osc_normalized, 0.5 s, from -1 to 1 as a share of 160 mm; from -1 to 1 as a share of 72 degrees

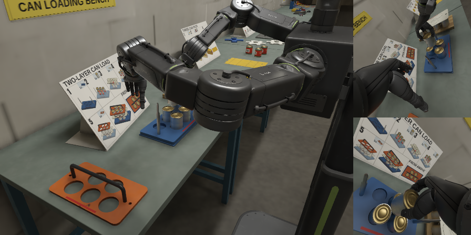R 530 75 178, -1 0 -100, 99 -12 -1, 47, tips 13 10 105, 20 68 106, 5 69 105, -8 35 47, -18 35 43. L 502 325 242, 0 0 -100, -67 74 0, 81, tips 13 10 103, 18 -89 104, 3 -90 105, -11 -90 102, -24 -88 86. Base. Camera 28 911 587, 44 -76 -49, -87 -50 -1

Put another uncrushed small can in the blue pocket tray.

[0.173, 0.283, -0.427, 0.005, 0.004, -0.023, 0.21, 0.000, 0.000, 0.000, 0.000, 0.000, 0.000, 0.000, 0.000, 0.000, 0.000, 0.000, 0.000, 0.000, 0.000, 0.000, 0.000, 0.000, 0.000, 0.000, 0.000, 0.000, -1.00, 0.000, 0.000, 0.000, 0.000, 0.000, 0.000, 0.000, 0.000, 0.000, 0.000, 0.000, 0.000, 0.000, 0.000, 0.000, 0.000, 0.000, 0.000]
